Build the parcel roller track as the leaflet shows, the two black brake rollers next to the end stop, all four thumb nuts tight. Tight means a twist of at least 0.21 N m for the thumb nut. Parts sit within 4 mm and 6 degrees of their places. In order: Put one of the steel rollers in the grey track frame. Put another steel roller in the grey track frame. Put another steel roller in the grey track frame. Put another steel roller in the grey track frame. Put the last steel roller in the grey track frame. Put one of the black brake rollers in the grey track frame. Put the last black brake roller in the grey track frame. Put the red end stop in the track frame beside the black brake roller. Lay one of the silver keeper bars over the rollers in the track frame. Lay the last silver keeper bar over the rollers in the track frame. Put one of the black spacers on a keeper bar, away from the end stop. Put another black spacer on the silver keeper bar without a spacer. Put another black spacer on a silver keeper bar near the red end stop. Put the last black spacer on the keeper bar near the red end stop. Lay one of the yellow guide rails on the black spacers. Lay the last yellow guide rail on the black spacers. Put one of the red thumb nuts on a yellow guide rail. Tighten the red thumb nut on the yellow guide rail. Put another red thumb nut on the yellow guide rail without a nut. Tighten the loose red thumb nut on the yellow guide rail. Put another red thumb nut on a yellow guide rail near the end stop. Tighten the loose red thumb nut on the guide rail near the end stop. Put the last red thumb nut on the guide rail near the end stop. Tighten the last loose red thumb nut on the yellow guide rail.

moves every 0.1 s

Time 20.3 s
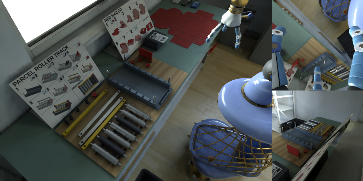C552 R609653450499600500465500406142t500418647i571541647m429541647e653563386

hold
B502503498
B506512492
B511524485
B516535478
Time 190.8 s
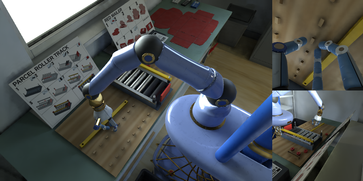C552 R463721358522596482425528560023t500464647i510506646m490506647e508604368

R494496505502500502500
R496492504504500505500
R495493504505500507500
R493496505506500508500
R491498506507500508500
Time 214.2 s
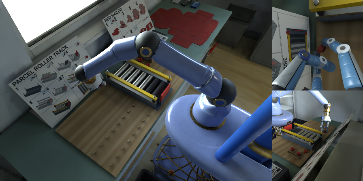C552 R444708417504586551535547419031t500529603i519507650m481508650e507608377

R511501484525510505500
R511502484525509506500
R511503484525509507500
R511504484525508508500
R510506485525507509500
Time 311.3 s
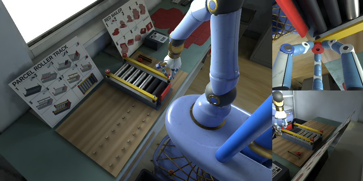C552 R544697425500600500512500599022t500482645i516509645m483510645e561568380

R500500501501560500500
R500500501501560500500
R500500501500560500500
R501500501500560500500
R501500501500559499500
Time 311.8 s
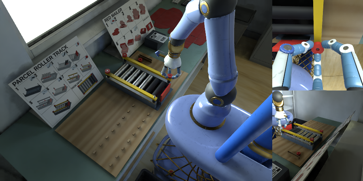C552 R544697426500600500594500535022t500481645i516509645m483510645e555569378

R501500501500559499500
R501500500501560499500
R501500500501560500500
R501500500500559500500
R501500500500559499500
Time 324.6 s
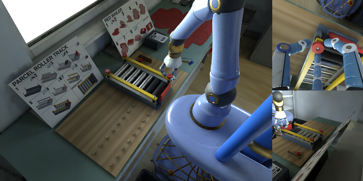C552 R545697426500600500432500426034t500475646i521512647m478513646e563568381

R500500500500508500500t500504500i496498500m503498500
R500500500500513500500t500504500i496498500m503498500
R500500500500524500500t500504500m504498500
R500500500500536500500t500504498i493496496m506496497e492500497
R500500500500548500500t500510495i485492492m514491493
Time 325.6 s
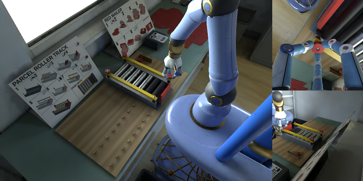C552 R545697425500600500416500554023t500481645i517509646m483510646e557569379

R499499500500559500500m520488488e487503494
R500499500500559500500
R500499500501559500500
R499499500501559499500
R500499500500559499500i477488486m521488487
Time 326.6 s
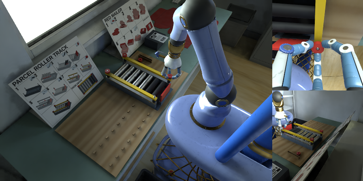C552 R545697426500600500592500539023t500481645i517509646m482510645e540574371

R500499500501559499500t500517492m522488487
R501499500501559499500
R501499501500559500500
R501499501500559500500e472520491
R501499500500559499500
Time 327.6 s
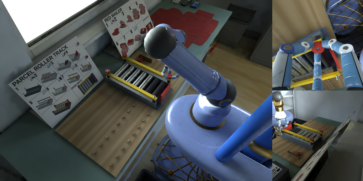C552 R545697426500600500494500400023t500481645i517509646m483510646e515593362

Rt500512494i481490489m517491490
Rt500509496i485492492m514493493
Rt500508497i487494494m512494495
R500499500500499500500t500503499i496498498m504498498
R500499500500497500500t500500499i501500500m500500499
R500500500500493500500t500499500i501500500m499500500
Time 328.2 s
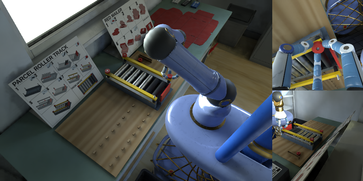C552 R545697426500600500496500400026t500480646i518510646m481511646e515593362

R501500500500487501500t500498500i501501500m499501500
R500500500499476501500t500498500i501501500m499501500
R500500500500464500500t500497500i503501500m498502500
R500499500500452500500e516485504
R500499500500445500500m499501500
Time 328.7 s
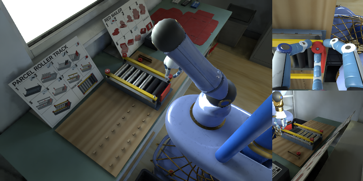C552 R545697426500600500555500416032t500477646i521512646m478512646e521587364

R500500500500442500500t500498500i502501500m499501500
R500500500500441501500
R500499500500441501500t500498501i501501500
R500499500500441500500t500498501i501501500m499501501
R500500499500441500500
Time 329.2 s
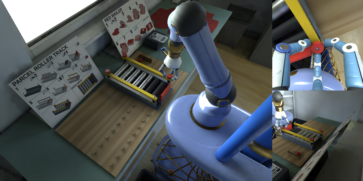C552 R545697426500600500600500509036t500474646i523513647m477513646e535577369

R499500499500441500500
R500499500500441501500
R500499500499441501500
R500500500499441500500e516494508
R500500500500441500500
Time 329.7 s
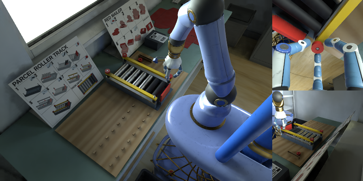C552 R544697426500600500538500592037t500473647i523513647m477514647e546571374

R500500499500441501500
R501499500500441501500
R500499500499441500500
R500500500499442500500
R500500500500442500500
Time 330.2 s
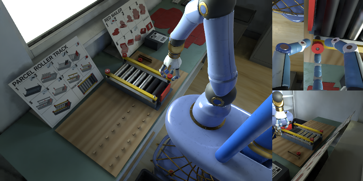C552 R545697425500600500437500577037t500473647i523513647m477514647e555569378

R501500500500441500500
R500499500500441500500
R500500500499441500500
R500500500499441500500
R500500500499441501500
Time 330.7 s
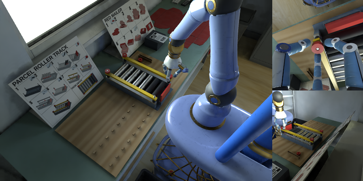C552 R545697425500600500402500480037t500473647i523513647m477514647e560568380

R500500501500441501500e505499503
R501500501500445500500
R500500500500465500500
R500499500500487500500
hold
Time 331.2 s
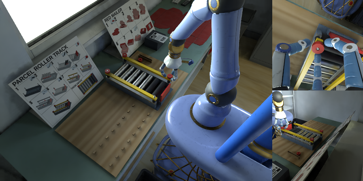C552 R545697426500600500434500425037t500473647i523513647m477514647e562568382

hold
R500500500500502500500t500503500i498499500m503498500
R500500500500503500500t500505500i496498500m505497500
R500500500500507500500t500505500i496498500m505497500
R500500500500513500500t500505500i496498500m505497500
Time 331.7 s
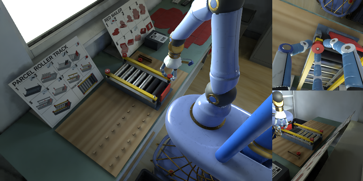C552 R545697426500600500428500431029t500478647i520511647m481512647e562568381

R500500500500525500500t500504500i496498500m501499499
R500500499500536500500t500504498i494497497m507495496
R500500499500547500500t500509496i489494494m513492493
R500500499500555500500t500512494i485492492m517490491
R500500499500558500500t500513493i484491491m518490490
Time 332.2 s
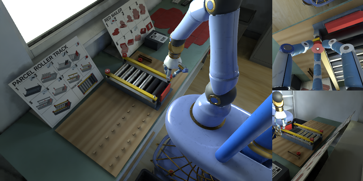C552 R545697426500600500400500503023t500480646i517510646m483509646e560568380

R500499499500559499500t500514493i483491491m519490490
R500499499500559499500t500514493i483490490e488502493
R499499499500559500500t500515493i481489489m520489489
R499499499500559500500
R499499500500559500500
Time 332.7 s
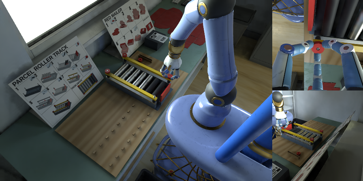C552 R545697425500600500455500589023t500481646i517510645m483509646e554569378

R499499500501559499500i482489489
R499499500501559499500m520490489
R499499500500559500500e483505492
R499499500500559500500
R499499501500559500500
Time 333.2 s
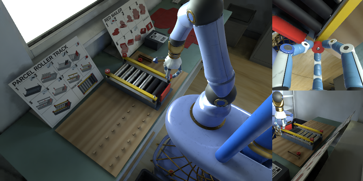C552 R545697425500600500558500581023t500481646i517510645m483510646e546572374

R500499501500559500500
R500499501501559499500
R500499501501559499500
R500499501500559499500t500514493i482490490m519491489e473514489
R500499501500559500500
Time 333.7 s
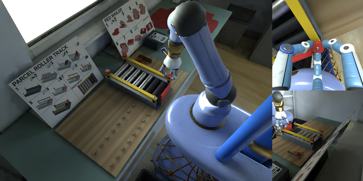C552 R544698426500600500599500487023t500481646i517510646m483510646e535577369

R501499501500559500500
R501499501500559499500
R501499501500559499500
R501499500500559499500
R502499500500559499500
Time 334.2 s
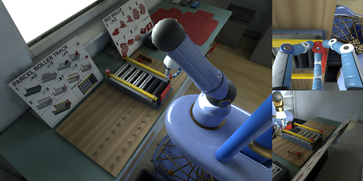C552 R545698426500600500535500406023t500481646i518509646m484510646e521587364

R502499500500555499500
R502499500500535500500
R502499500500513500500
hold
hold
Rt500510495i486492493m514493493
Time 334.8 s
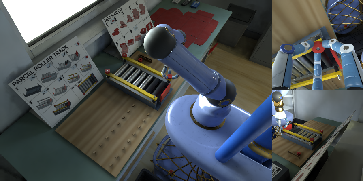C552 R545698426500600500493500400023t500481646i518510646m483510646e516592363

R501499500500497500500t500504499i495497498m505497498
R501499500500492500500t500499500i501500500m499500500e500499500
R501499499500486500500t500499500i501500500m499501500
R501500500500475500500t500498500i502500500m499501500
R500500500500464500500t500498500i502501500m500502500
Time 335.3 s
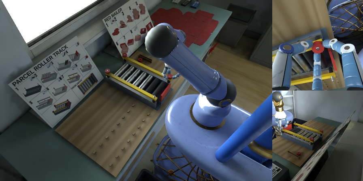C552 R545698426500600500515500401027t500479646i519511646m480510647e517591363

R500500500500453500500t500496499i504502499m498503499
R500500500500446500500t500497500i503501500
R500499500500443500500i502501500
R500499500500442500500t500498501m498501501
R499500499499442500500
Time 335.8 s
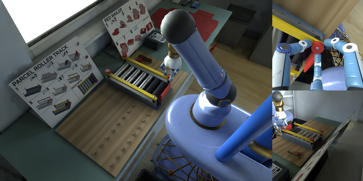C552 R545697426500600500590500456034t500475646i522512646m478513646e529580367

R499500499499442501500i501501501e523486509
R500499500500443501500t500499500
R501499500500443501500t500499500
R500500500500442500500
R500500500500442500500
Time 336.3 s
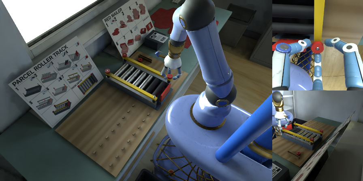C552 R545698426500600500583500556037t500474646i523513647m477514647e541573372

R500499499500443500500
R500499499500443501500
R500500500499443500500
R500500500499443500500
R500500500499442500500
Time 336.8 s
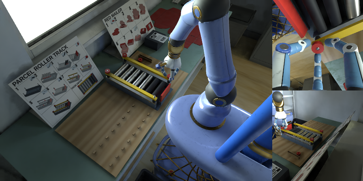C552 R544697425500600500492500600037t500474646i523513647m477514647e551570376

R501500500500442501500
R501500500500443501500
R500499500500443500500
R500499500499442500500e506499503
R500500500499442500500
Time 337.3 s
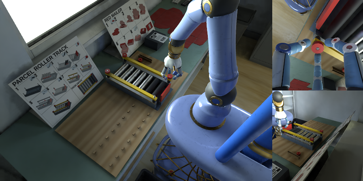C552 R545697425500600500409500541037t500474646i523513647m477514647e557569379

R500500500500443500500
R501500500500443500500
R501500500500443500500
R500500501499442500500
R499499501499442500500
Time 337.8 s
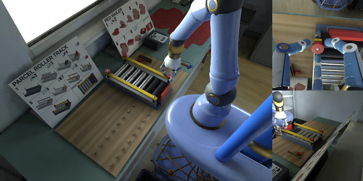C552 R545697425500600500419500441037t500474646i523513647m477514647e561568381

R500500501500446501500
R500500500500466501500
hold
hold
R500500500500500500500
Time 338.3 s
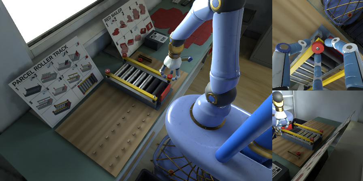C552 R545697426500600500459500409037t500474646i523513647m477514647e563568382

hold
hold
R500500500500502500500t500502500i497498500m503498500
R500500500500503500500t500505500i495497500m505497500
R500500499500507500500i495497500
R500499499500513500500t500505500i495497500m505497500
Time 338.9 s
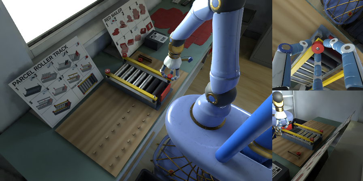C552 R545698425500600500454500411029t500477646i520511647m481511647e563568382

R500499500500525500500t500501500i498499499m502499499
R500500500500536500500t500505498i492496496m508495496
R501500500500547499500t500509496i487493493m513491493
R500500500500555499500t500512494i484491491m516488490
R500500500501558500500t500514493i483490490m518487489e489501495
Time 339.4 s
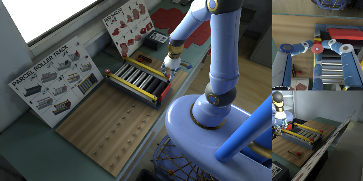C552 R544698425500600500407500462023t500480646i516509646m483511646e561568381

R501499500501559500500t500514493i482490490m518486489
R501499500500559500500t500515493i481489489m519485488
R501499500500559500500
R501499499500559499500
R500499499500559499500
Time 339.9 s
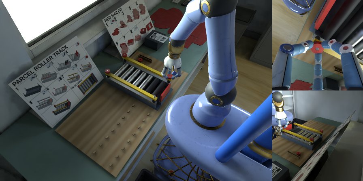C552 R544698425500600500423500564022t500481645i516510646m484511646e556569379

R500499499500559500500
R501499499500559500500
R501499499500559500500e484504492
R500499499500559499500i482489489m518484488
R500499499500559499500
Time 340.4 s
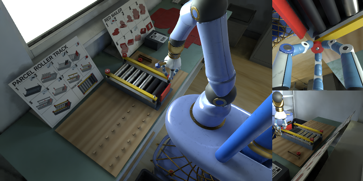C552 R544698426500600500520500598022t500481646i516509646m484511646e548571375

R500499499500559500500
R500499499500559500500
R500499499500559500500
R500499499500559499500i482491490m516483488
R499499500500560499500e474514488
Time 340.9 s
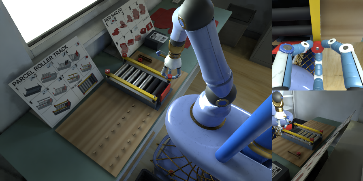C552 R545698426500600500596500529023t500480646i517507646m486512646e538575371

R499499500500560499500t500515493m514481489
R500499500501559500500i480494490m513480489
R500499501501560500500
R500500501500560499500i477499490m512480489
R500500500499560499500t500513493i478504491m510477489
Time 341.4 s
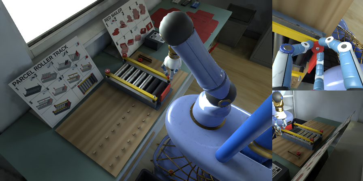C552 R545698426500600500570500429022t500481645i519500645m489516645e525584366

R500499500500556500500t500512494i479509493m506474490
R501499500500536500500i479511494m505474491e484515494
R501499499500514500500t501511495i479512494m505474491
R499499499t501511495i482513495
R498499499500501500500t501510495
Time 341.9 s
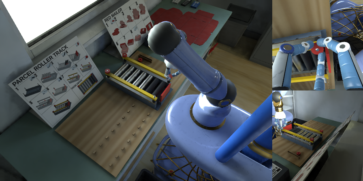C552 R545698426500600500525500403021t500482645i516497644m489518645e518590364

Rt501510495i484514496m504474492
Rt501508497i489508497m506482494
Rt500503499i497502499m502495499
Rt500499500i500501500m499500500
Rt500499500i500501500m498500500
Rt500498500i500502500m496499500
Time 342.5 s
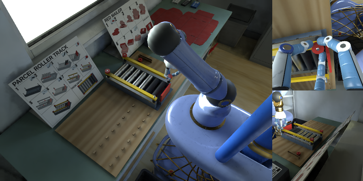C552 R545698426500600500524500403026t500480645i519496644m489520645e518590364

Rt500498500i501503500m496500500
Rt500494500i505507501m492500501
Rt500493500i507512501m490498501
Rt500495501i508514502m491496501
Ri503513502m494496501
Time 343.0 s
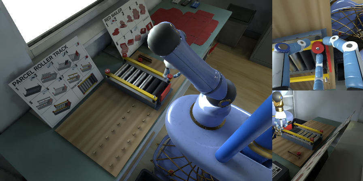C552 R545698426500600500524500403039t500473646i526509646m478517646e518590363

Ri499507502m497497501
Rm499498500
Ri498500500
Rm500499500
hold
R500498500
R500487500
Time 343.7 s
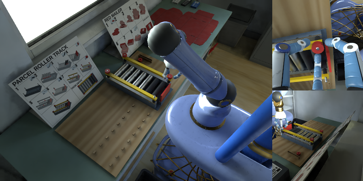C552 R545698426500600500524500403040t500472646i524514647m476514647e518590363

R499476501500498500500
R496476504500487499500
R492482508500474499500
R488486513501464498500
R486488516501458498500
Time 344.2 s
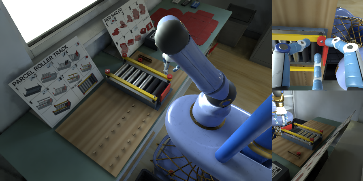C552 R542687429501600501554500416040t500472646i524514647m476514647e524584360

R484491517501456498500
R484493517500456498500
R483494518500456498500
R483495518500456497500
R483496518500456497500
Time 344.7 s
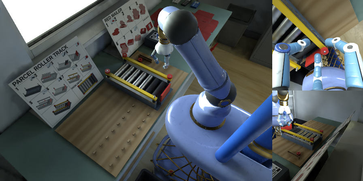C552 R533684438505600503598496482040t500472646i524514647m476514647e529580365

R483497518500456497500
R484498519500456497500e502500514
R484499519499457497500e500502515
R483501519498457496500
R483501519498456496500
